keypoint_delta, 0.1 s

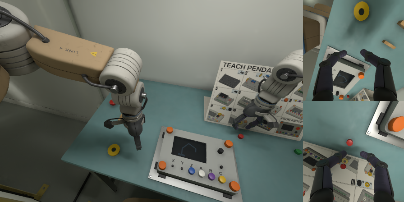R 403 497 320, 0 100 -1, -100 0 -3, 34, tips 0 -26 146, 0 25 147. L -57 457 241, 0 100 0, -27 0 96, 34, tips 0 26 146, 0 -25 147. Base. Camera 563, 0 72 69, 100 0 0

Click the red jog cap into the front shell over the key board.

R506515492500499502500499504t500500500i500500500 L500500500499500504501500496t500500500i500500500 B500500500
